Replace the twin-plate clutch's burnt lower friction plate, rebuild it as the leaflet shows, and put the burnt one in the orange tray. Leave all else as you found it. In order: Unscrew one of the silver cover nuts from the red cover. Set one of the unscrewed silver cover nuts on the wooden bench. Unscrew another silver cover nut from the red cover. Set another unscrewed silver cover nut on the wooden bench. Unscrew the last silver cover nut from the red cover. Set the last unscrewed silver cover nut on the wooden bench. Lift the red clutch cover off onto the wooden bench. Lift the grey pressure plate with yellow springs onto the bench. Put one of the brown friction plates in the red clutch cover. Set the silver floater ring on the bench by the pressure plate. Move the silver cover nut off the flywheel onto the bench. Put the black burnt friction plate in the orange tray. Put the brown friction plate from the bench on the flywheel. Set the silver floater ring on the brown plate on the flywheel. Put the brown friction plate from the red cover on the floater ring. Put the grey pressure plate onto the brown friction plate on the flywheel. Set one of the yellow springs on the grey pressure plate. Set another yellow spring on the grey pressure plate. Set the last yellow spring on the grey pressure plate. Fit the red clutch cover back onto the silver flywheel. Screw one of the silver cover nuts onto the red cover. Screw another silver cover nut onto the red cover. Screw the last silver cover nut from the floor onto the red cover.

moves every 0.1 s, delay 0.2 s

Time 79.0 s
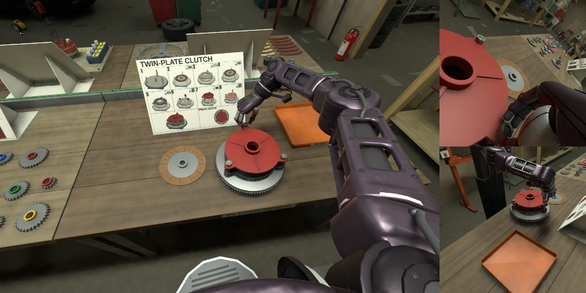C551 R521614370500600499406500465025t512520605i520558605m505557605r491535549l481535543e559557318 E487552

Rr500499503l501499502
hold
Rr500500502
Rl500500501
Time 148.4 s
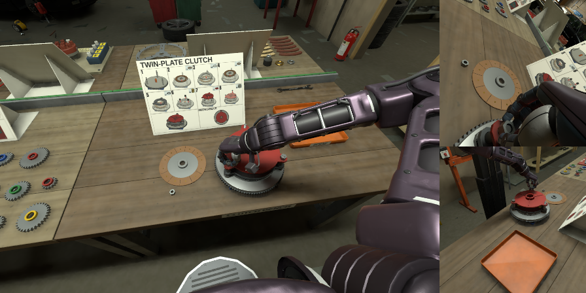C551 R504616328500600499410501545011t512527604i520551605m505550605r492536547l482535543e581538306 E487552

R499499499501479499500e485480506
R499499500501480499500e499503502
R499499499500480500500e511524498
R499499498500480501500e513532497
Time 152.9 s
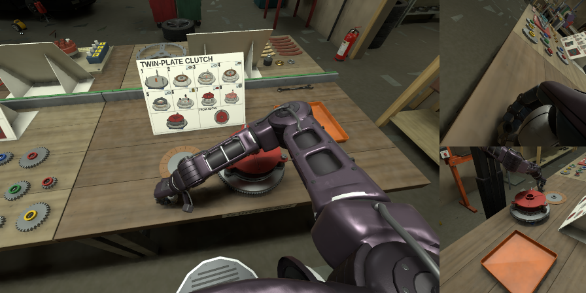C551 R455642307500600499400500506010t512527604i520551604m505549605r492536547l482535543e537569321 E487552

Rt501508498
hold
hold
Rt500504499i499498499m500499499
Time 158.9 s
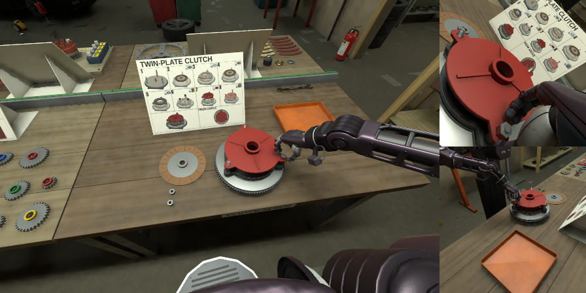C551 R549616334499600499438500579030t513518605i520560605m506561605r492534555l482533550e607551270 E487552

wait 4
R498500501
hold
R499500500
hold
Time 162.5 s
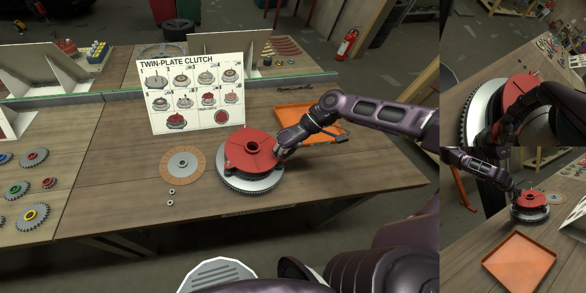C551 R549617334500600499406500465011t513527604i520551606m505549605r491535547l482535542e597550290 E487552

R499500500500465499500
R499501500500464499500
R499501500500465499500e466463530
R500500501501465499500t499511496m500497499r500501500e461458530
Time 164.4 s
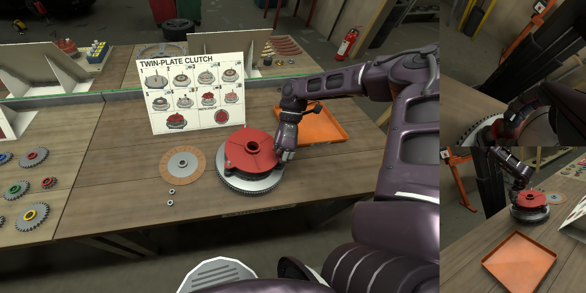C551 R548617334500600501480501402028t512519604i520560605m505559604r491535549l481534544e575535310 E487552

Ri500498500m501501500r500498503l501498503
Rr500499503
Rm500499500l501499502
Rl500500501
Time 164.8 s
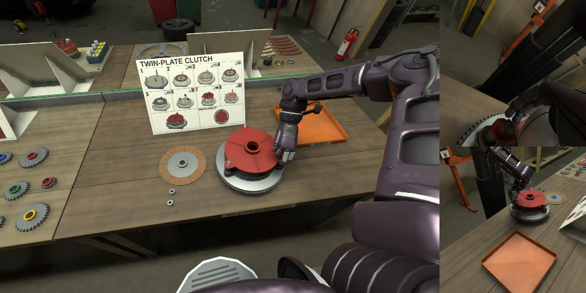C551 R548617334500600501480501402030t512519604i520560605m506561605r491533554l482532548e575535310 E487552

Rr500501501
Rl500501501
R500499499500503500500
R500498500499520500500e515509492
R500498500499539500500e532519481
R501500499500549500500e542526471
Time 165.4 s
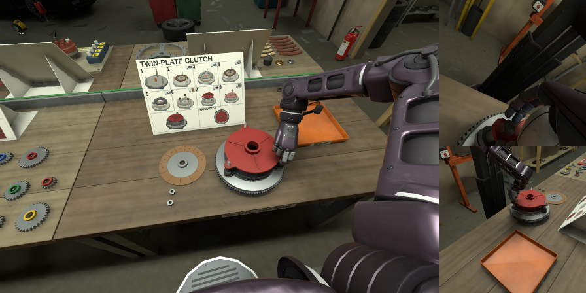C551 R549616334501600500469501405029t512519604i520560605m505560605r491534555l482533550e577536308 E487552

R501500499500551500500e542525464
R500499499500552500500e538522462
R499499499500552500500e534517460
R499499499500552500500
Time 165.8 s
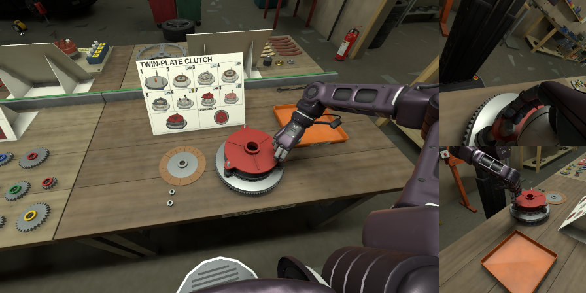C551 R549617334501600499420500440029t512519604i520560605m505560605r491534555l482533550e589543299 E487552

R499499499501552500500
R499500499501552500500
R498500499501550501500
R498500499500547501500
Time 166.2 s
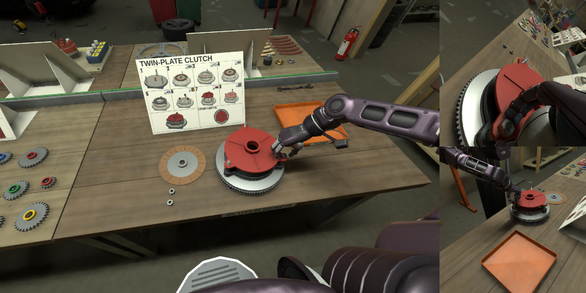C551 R549616335501600499402501519029t512519604i520560605m505560605r491534555l482533550e603549280 E487552

R498500499500542500500
R498500499500541500500
R498500500500541500500
R499500500500541500500
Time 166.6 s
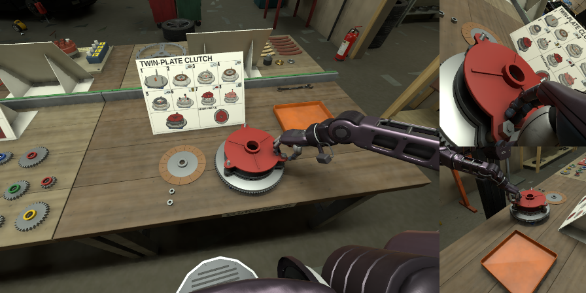C551 R549616334500600499426501568029t512519604i520560605m505560605r491534555l482533550e606551272 E487552

R499500500501545500500
R499500501501549500500
R499499501501551500500
R498499501500550500500
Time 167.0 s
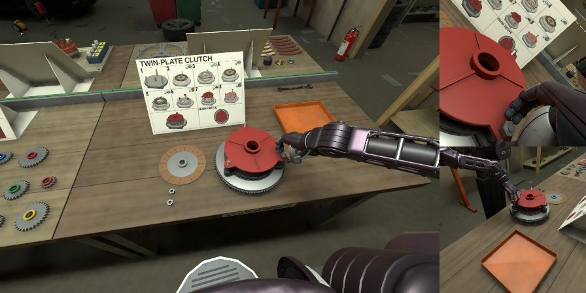C551 R549616334499600499488501599029t512519604i520560605m505560605r491534555l482533550e605551275 E487552

R498500500500540499500
R497501500500526499500
R499500500500518499500
R500499500500517499500e477462528
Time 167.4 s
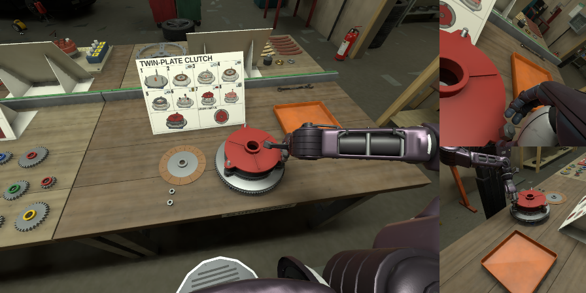C551 R548616334499600500542500591029t512519604i520560605m505560605r491534555l482533550e599549288 E487552

R501498500500517499500e475462526
R500499500499516500500e476472521
R499500500499512500500e483483514
hold
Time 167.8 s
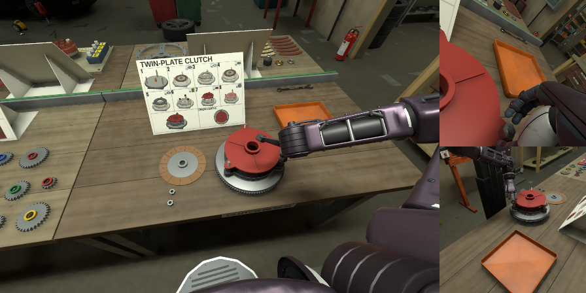C551 R549617334499600501562500578029t512519604i520560605m505560605r491534555l482533550e589537298 E487552

R500499499500502499500
hold
hold
R498500499
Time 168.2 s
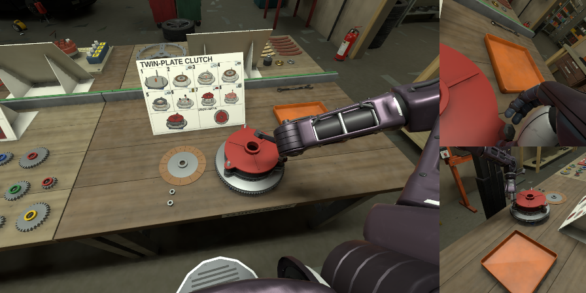C551 R549617334499600500566500575029t512519604i520560605m505560605r491534555l482533550e587535300 E487552

hold
Rt500510500i500490500m500490500
Rt501503500i500499500m500498500
Rt500502500i500497500m500497500
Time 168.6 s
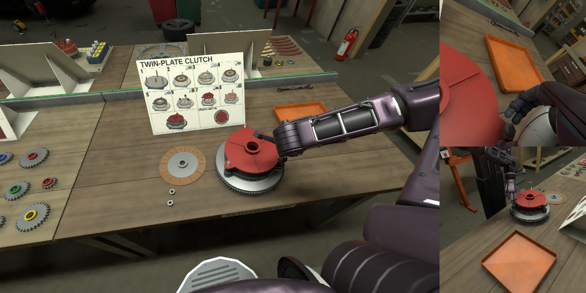C551 R549617334499600500566500575025t512520604i520558605m505558605r491534555l482533550e587535300 E487552

Ri500499500m500499500
Rt500506499i499495499m500495499r500500499
Rt501511498i499494499m500494498r500500497l500500498
Rt500499500i500499500m499500500r500500501l500500501
Rt500503499i500500501m500499500r500500501l500500501
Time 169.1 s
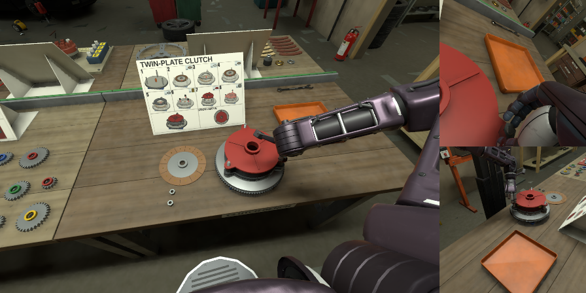C551 R549617334499600500566500575018t512523604i520554605m505553605r491534555l482533550e587535300 E487552

Rt500508498i500498500m500497499r500500499l500501499
Rt501512497i499496499m500495498l501500498
Rl501500498
Rt501512496i499496498m500494498r500500498l501500498
Rt500512497r500500498l500500498
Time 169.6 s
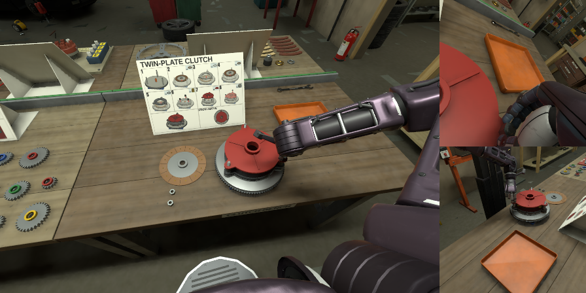C551 R549617334499600500566500575013t513525604i519550605m505551604r492534553l482533548e587535300 E487552

Rr500500498l500500498
Ri500497499r500500498l500500498
R500499500500497500500t500512496r500500498
R500500500500483500500r500500498l500500498e517508484
R499500499500468500500e532519468
R499500499500459501500e540530455
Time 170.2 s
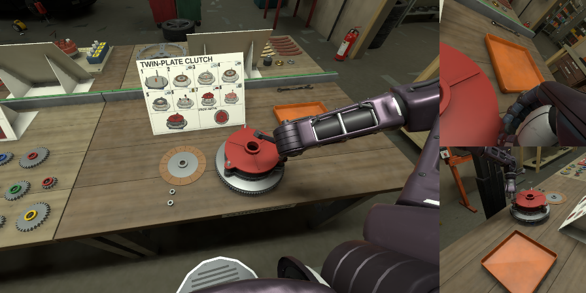C551 R549617334499600500564501577011t513526604i519549604m506550605r492534550l482533545e589536298 E487552

R499500500500457501500r500501499l500501499e538533451
R500500500501456500500e530529452
R500500500501456500500e522522457
R500500501501456500500
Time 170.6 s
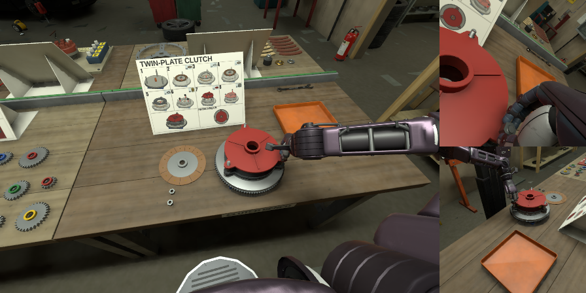C551 R548616334499600499520502598011t514526604i519549604m506551605r492534549l482533544e600545285 E487552

R500500501500456500500t498511497r500501499l500501500
R500500501501457500500
R500500501501459501500
R501500501500459501500
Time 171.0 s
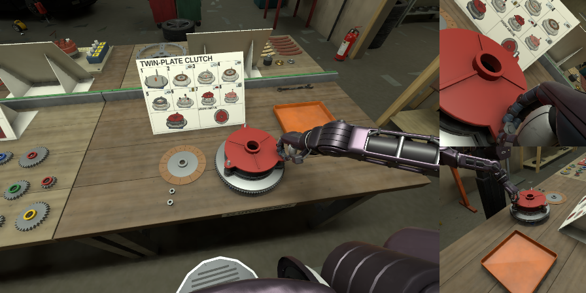C551 R549616334500600498453502588011t514526604i520550604m506550605r492535548l482535543e607551271 E487552

R501500501500459501500
R500500502501458501500
R499500502501457500500
R499500502500457500500
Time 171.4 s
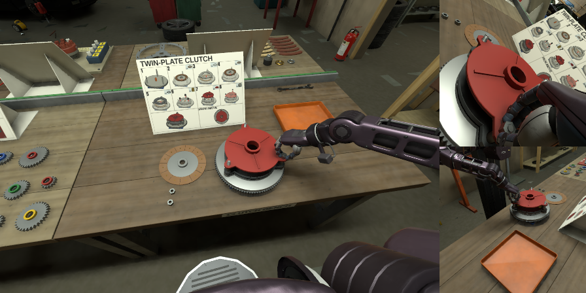C551 R549616334500600498416501554011t514527604i520550604m506551605r492536547l482535543e606550273 E487552

R499500502500457500500
R498500501500456501500e483502531
R498500501500457500500
R498500501500457500500
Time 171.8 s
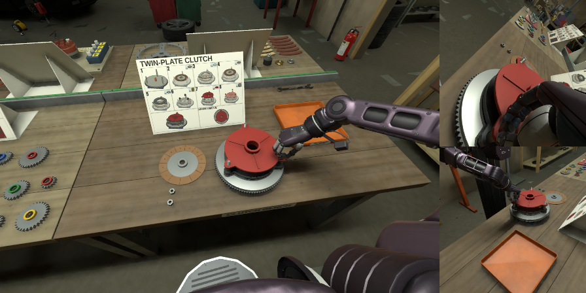C551 R549616334501600499400501497011t514528604i520550604m506551605r492536547l482535543e601547284 E487552

R498500501500456500500e475496531
R498500501500456500500t497510497m499493497r500501499e471489532
R497501501500456500500e464475534
R497500501500456499500e457465533
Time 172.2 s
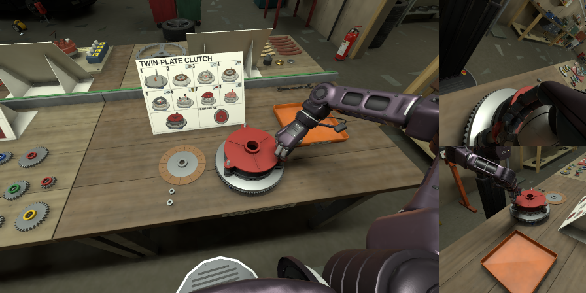C551 R549616334500600500420500440011t514528604i520550604m506551605r492536547l482535543e593548296 E487552

R498500500501458499500e458466527
R497501499501471499500e473480516
R497501499501486500500
R498501499500496500500
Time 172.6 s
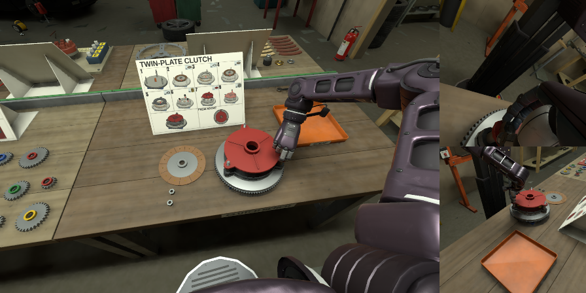C551 R549616334500600500468501405011t514527604i520550604m505551604r492536547l482535543e578536308 E487552

Rt496510496i500497499
hold
Rt498506498i500498500m500496499
Rt500501500i499500500m500499500
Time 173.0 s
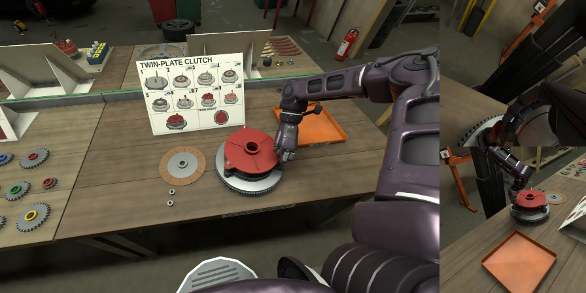C551 R549617334500600501480501402011t514527604i520550604m505550604r492536547l482535543e575535310 E487552

Rt500498500i499502500m500502500
Rt500497500i500504500m500504500
Rt499494500i500507500m500508500r500499501l500500501
Rt499493500i500509500m500507500l500499503
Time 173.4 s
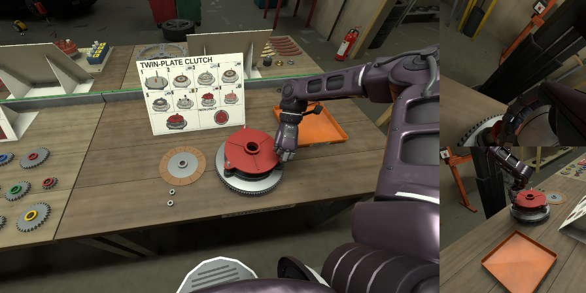C551 R549617334500600501480501402013t514526604i520551605m505551605r492536547l482535543e575535310 E487552

Rt499495500i500505500r500498505
Ri500502501r500499503l501498504
Rm500501501r500499503l500500503
Rr500499504
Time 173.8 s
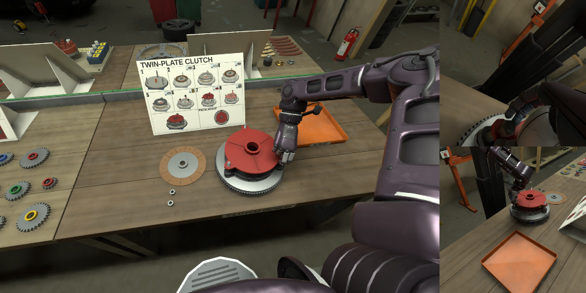C551 R549617334501600501480501402028t513518604i520560605m505559605r492534550l482534546e575535310 E487552

Rl500500501
Rr500500503l500500501
Ri500501500l501499502
hold
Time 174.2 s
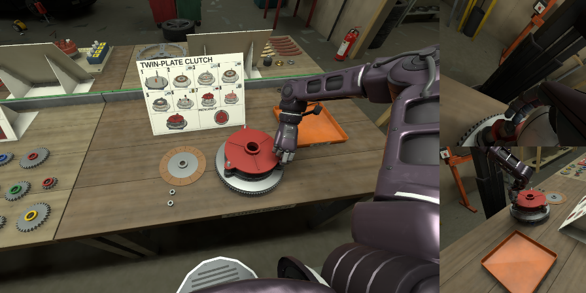C551 R549617334501600501480501402029t513518604i520560605m505560606r492533554l482534548e575535310 E487552

hold
R500498500499520500500e514509492
R500498501499540500500e532520480
R501499500500551500500e543527470
R501499499500551500500e542525465
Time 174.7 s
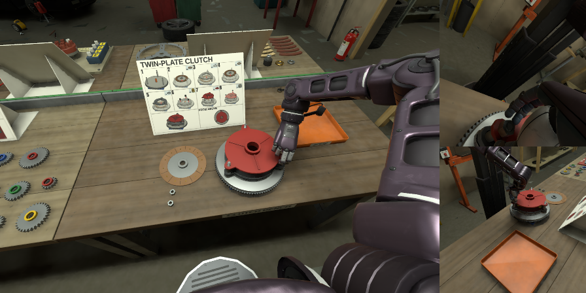C551 R549617334501600500463500407030t513518604i520560606m505560606r492534555l482533550e577536309 E487552

R499499498500552500500e538522462
R499499499500551500500e534516460
R498499499501551500500
R499499499501551500500
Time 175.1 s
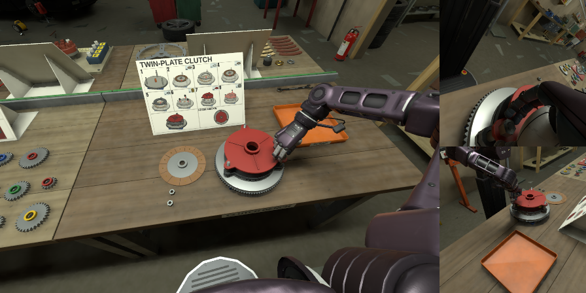C551 R549616334501600499411501455030t513518604i520560606m505560605r492534555l482533550e593545296 E487552

R498499499501551501500
R499500499501551501500
R498500499500547501500
R498499499500543500500
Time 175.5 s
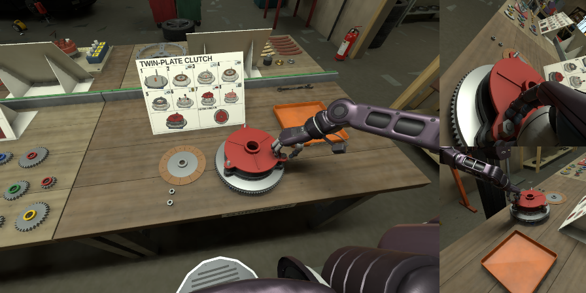C551 R549616334501600499403501526030t513518604i520560606m505560606r492534555l482533550e603549280 E487552

R498499500500542500500
R499500500500542500500
R499500500500542500500
R499499501501545500500
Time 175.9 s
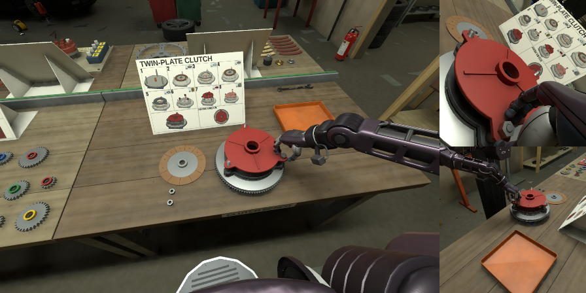C551 R549616334500600498442501581030t513518604i520560606m505560606r492534555l482533550e607551271 E487552

R498499501501549500500
R498499501501551500500
R498500501501550500500
R498500501500540500500e480494536
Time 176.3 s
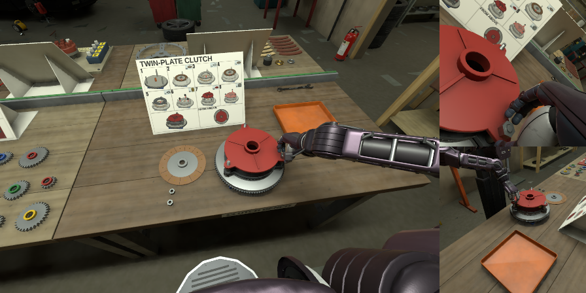C551 R549616334499600499496501600030t513518604i520560606m505560606r492534555l482533550e605551275 E487552

R498500500499530499500
R499500499499524499500
R500500499500523499500e468456534
R501498501500518499500e472462526
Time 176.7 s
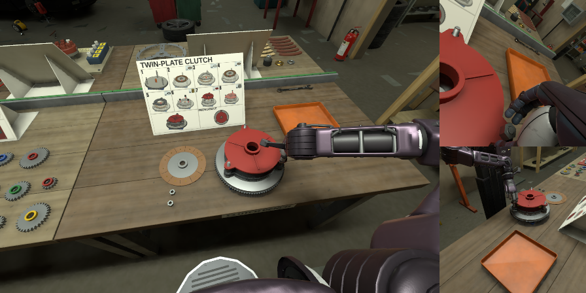C551 R548617334498600500550501587030t513518604i520560606m505560606r492534555l482533550e595546292 E487552

R501498500500510499500e485482512
R500499499e496495503
hold
hold
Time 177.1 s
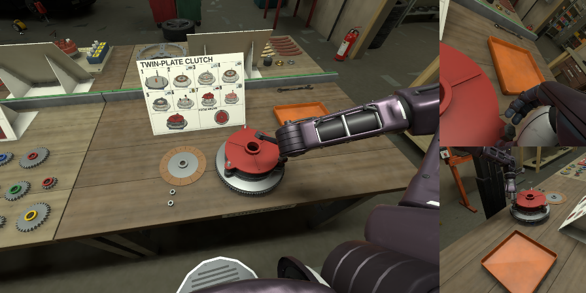C551 R549617334499600501564500577030t513518604i520560606m505560606r492534555l482533550e589536299 E487552

Rt499505501i500494500m500494500
Rt499511501
Ri500494499m500494499
Rt500506500i500494500m500495500
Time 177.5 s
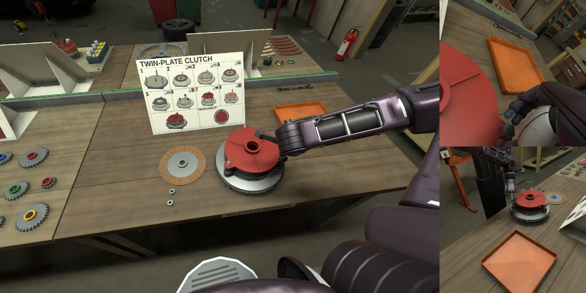C551 R549616334499600501564500577025t513520605i520558606m505557606r492534555l482533550e588535299 E487552

Rt501504498i500498499m500498499
Rt501508497i500497499m500497499r500500499l500500498
Rt501513495i499496498m500495497r500500497
hold
Rt501513496i499496499m500494498l501500498
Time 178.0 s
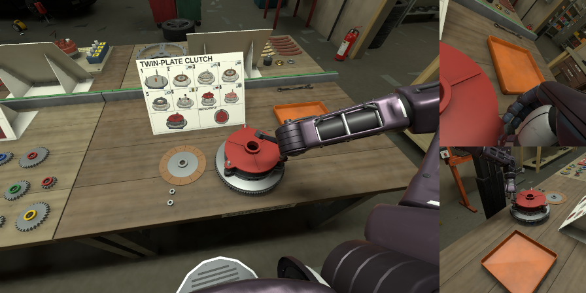C551 R549616334499600500564500577014t513526605i520552605m505552605r492534555l482533550e588535299 E487552

Rr500500498
Rr500500498l501500498
Rr500500498l500500498
R500499500500491500500r499500498l500500498
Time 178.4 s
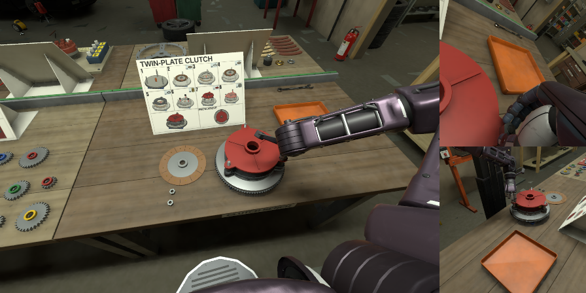C551 R549616334499600500564500577012t513526604i519550604m506552605r492534552l483533547e588535299 E487552

R500500500500475500500
R499500499500463500500r500501498l500500498e536525461
R499499499500458500500e539533452
R500499500500457500500e532532452
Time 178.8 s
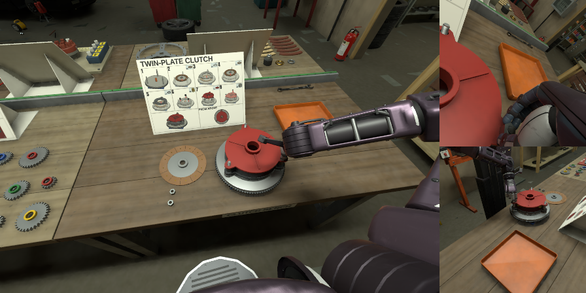C551 R549616334499600500546501589011t514527604i519549604m505551605r492534549l482533545e592537295 E487552

R500499500501457500500t497512496r499501499l500501499e524525455
R500499500501458500500
R500500500501457501500
R500500501500458501500
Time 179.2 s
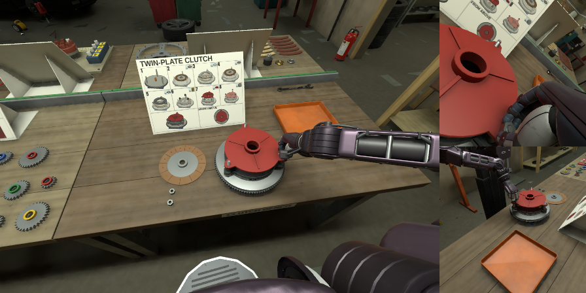C551 R549615334500600499480501598010t515528604i519550604m505551605r491535548l482534543e606549275 E487552

R500500501500458501500t495511496r500501499l500501500
R500500502501459500500
R500500502501458501500
R500499502501458501500
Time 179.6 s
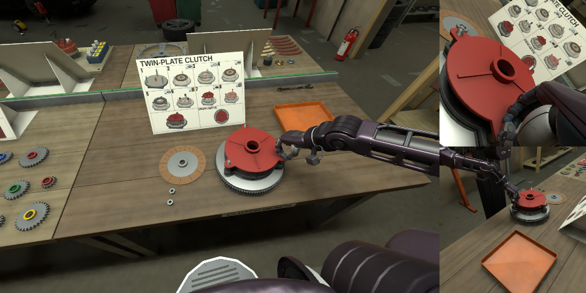C551 R549616334500600498429501571010t515528604i519550604m506551605r491536547l482535543e607551271 E487552

R500499502500457501500
R499499502500457500500t495509497i500496499
R498499503500458500500
R498499502500458501500
